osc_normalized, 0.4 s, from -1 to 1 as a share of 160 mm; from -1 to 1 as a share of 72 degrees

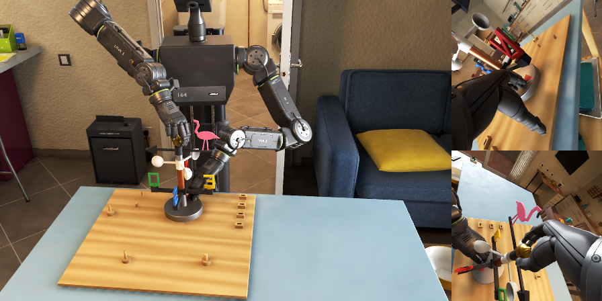R 512 -49 260, -1 -1 -100, 76 65 -2, 30, tips 12 18 104, 20 61 105, 5 61 105, -8 33 50, -18 33 46. L 450 12 38, 15 -7 -99, -60 79 -15, 81, tips 13 10 103, 18 -89 104, 3 -90 105, -11 -90 102, -24 -88 86. Base. Camera 1603 69 797, -88 1 -47, 3 100 -2

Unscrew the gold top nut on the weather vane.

[0.001, 0.002, -0.003, -0.001, -0.002, -0.582, 0.44, 0.005, 0.023, 0.000, 0.000, -0.035, 0.000, 0.000, -0.027, 0.000, 0.000, 0.008, 0.024, 0.006, -0.006, 0.023, 0.000, 0.003, 0.000, 0.000, 0.000, 0.000, -0.80, 0.000, 0.000, 0.000, 0.000, 0.000, 0.000, 0.000, 0.000, 0.000, 0.000, 0.000, 0.000, 0.000, 0.000, 0.000, 0.000, 0.000, 0.000]
